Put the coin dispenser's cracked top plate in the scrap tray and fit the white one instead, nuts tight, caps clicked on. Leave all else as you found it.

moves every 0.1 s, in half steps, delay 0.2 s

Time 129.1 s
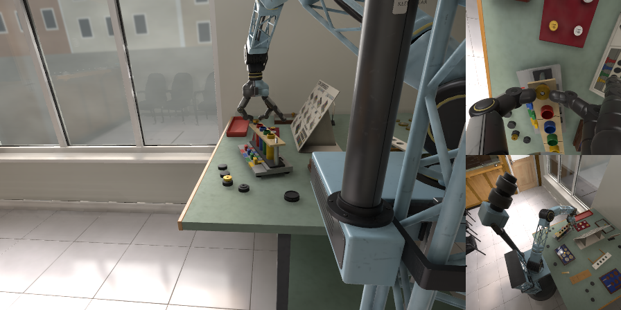C522 R523576537501600501599499514021t500475658i530616664m500520660r470616664e540453436

R500502500500410500500i500497502r500496503
R500502500500410500500
R500500500499410502500
R500500500499410502500
R500500500500408500500
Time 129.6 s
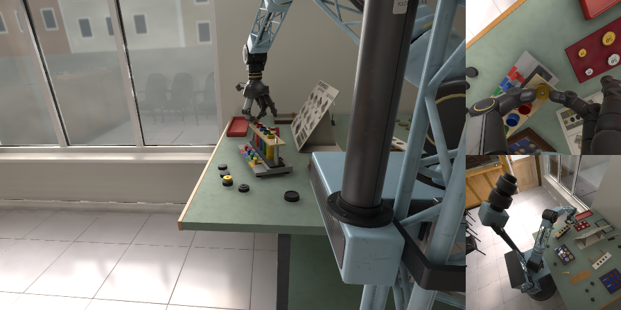C522 R523576537500600501553499585021t500476658i530611667m500520660r470611668e550451439

R500500500500408500500t500504498i500498501m500494498r500498501
R500500500500410500500t500505498i500496503m500493498r500497502e529498511
R500500500500410500500i500495503m500492497r500496503
R500500500500408500500i500494504r500494503
R500500500497408501500t500506497i500493504m500491496
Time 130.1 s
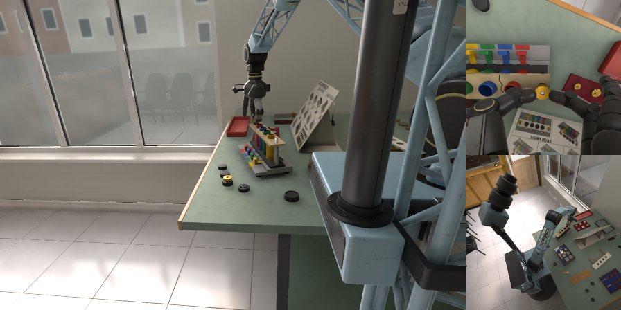C522 R522576538500600501469499595020t500476658i530608670m500520660r470608670e558450442

R500500500497410501500t500507497i500493504m500490496r500496502
R500500500500410500500i500494503r500493503
R501500498502410501500i500495502r500493504
R501500498500408500500i500496502r500494503
R500502500498408499500
